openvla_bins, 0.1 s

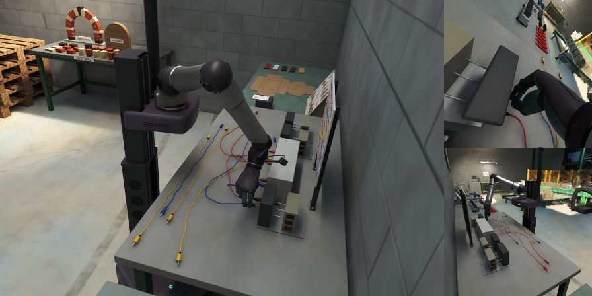R 103 210 1239, -5 86 50, -43 43 -79, 7, tips 13 33 125, 24 56 126, 7 55 125, -10 43 56, -22 42 51. Base. Camera 855, 5 -86 -51

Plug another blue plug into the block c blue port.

129 128 128 128 128 128 0 128 128 128 128 128 128 128 128 128 128 128 128 128 128 128 128 128 128
